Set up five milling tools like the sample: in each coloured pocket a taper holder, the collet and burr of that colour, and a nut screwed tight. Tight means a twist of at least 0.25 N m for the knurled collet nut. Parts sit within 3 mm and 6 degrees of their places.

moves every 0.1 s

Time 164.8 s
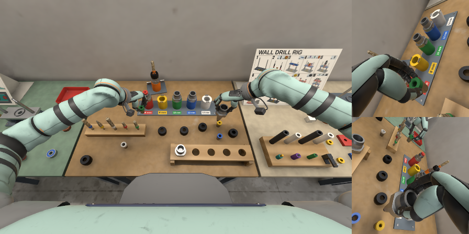C558 R549621336500600499409500542027t513519604i521558605m505559605e620573275 L464627342500600499450499413018t513477604i520446605m506446605e393587278 E500556

R489496556 L549498535
R489497555 L548499536
R490497553502500500500 L548499537
R492503544 L546499534
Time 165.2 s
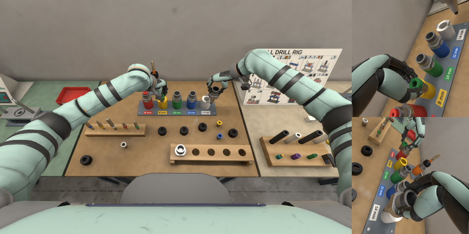C558 R545621361500600499409500541027t513519604i521558605m505559605e604575291 L486627359499600499450499413018t513477604i520446605m506446605e416588294 E500556

R494511532 L541498530
R496520518 L532498523
R498527507 L520499514
R499526500 L510499507
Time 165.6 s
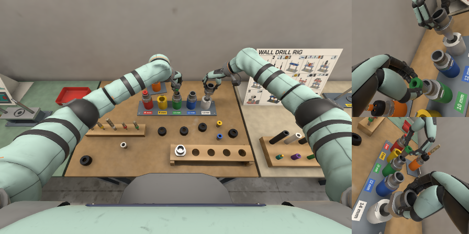C558 R543630371499600499409500541027t513519604i521558605m505559605e593579296 L501627370499600499450499413018t513477604i520446605m506446605e433584301 E500556

R499518498
R499509498
hold
R500498498
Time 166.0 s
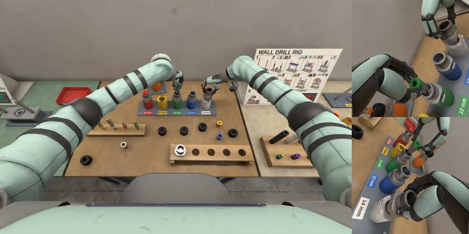C558 R543636371500600500409500541027t513519604i521558605m505559605e591582296 L502627371500600500451500413018t513477604i520446605m506446605e434584302 E500556

R500497498
hold
hold
hold
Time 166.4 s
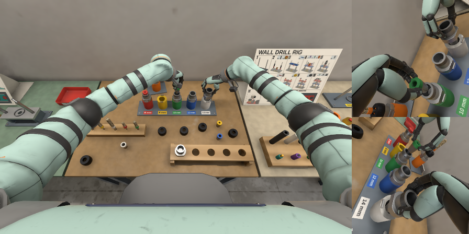C558 R543637371500600500409500541027t513519604i521558605m505559605e591582296 L502627371500600500451500413018t513477604i520446605m506446605e434584302 E500556

L498498499
hold
hold
L499498498
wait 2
R499497497500498500500 L498499498500500498500
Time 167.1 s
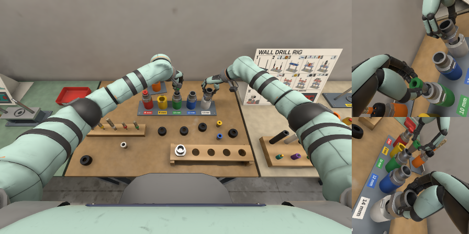C558 R543637371500600500409500541027t513519604i521558605m505559605e591582296 L502627371500600500451500413018t513477604i520446605m506446605e434584302 E500556

R500499497501496500500 L497501497501500497500
R499504497501497499500 L497506497t502485496m499507498
R499508498i496482494 L498511498500500499500
R499508498 L499511499
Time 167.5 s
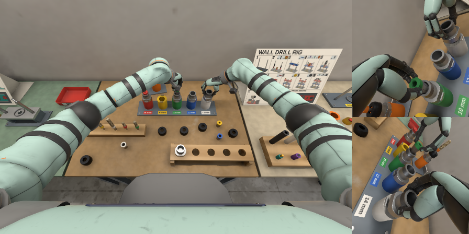C558 R543640371500600501407500538027t513519604i521558605m505559605e590583296 L501631371503600501451502413018t514477604i520446605m505446605e433586300 E500556

R499505498 L499509499
L499508498
L500506497
R500497498 L500502498
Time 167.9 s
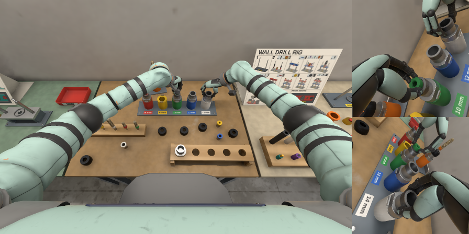C558 R543642370500600501407500538027t514519604i519559606m505559605e589584296 L501635371503600500450502413018t514477604i520446605m505446605e434588299 E500556

hold
hold
R500496498
hold
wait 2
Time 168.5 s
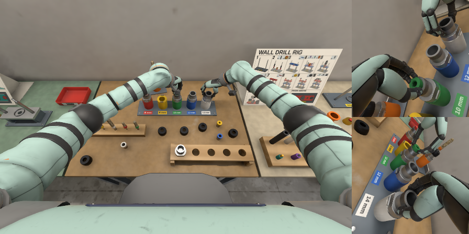C558 R543642370500600501407500538027t514519604i519559606m505559605e589584296 L501636371503600500451502413018t514477604i520446605m505446605e434588299 E500556

R500496498500501500500t502527491i499484495m500487495 L499497498500501500500t501488497m500505498
R500499499500502500500t500512497i500493498m500494498 Lt500495499i499503499m500502499
Rt500499500i500501500m500501500 L500498498501501500500t500501500i500499500m500499500
R500498498t500499500 Lt500501500m500499500
